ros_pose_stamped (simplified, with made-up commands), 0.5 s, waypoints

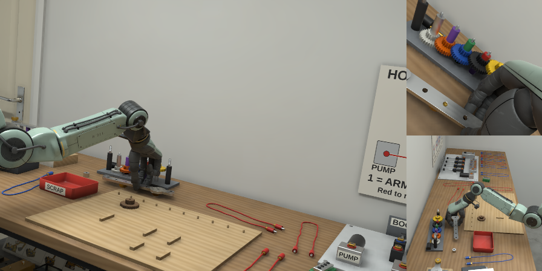R 746 -179 25, -1 0 -100, 99 15 -1, 19, tips 19 36 149, 30 74 150, 8 75 150, -13 48 78. Base. Camera -389 -1023 439, 86 48 -17, 50 -86 12
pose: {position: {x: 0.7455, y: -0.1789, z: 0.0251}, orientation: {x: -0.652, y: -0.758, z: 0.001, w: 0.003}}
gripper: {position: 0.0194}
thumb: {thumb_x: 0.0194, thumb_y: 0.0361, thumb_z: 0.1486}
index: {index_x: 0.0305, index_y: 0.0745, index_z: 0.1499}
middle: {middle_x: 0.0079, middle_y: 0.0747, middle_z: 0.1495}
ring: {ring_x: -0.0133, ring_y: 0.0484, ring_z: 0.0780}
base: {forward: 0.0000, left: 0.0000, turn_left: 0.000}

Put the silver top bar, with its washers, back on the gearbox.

pose: {position: {x: 0.7532, y: -0.1728, z: 0.0620}, orientation: {x: -0.652, y: -0.758, z: 0.001, w: 0.002}}
gripper: {position: 0.0035}
thumb: {thumb_x: 0.0222, thumb_y: 0.0606, thumb_z: 0.1404}
index: {index_x: 0.0285, index_y: 0.0625, index_z: 0.1454}
middle: {middle_x: 0.0075, middle_y: 0.0632, middle_z: 0.1446}
ring: {ring_x: -0.0133, ring_y: 0.0490, ring_z: 0.0712}
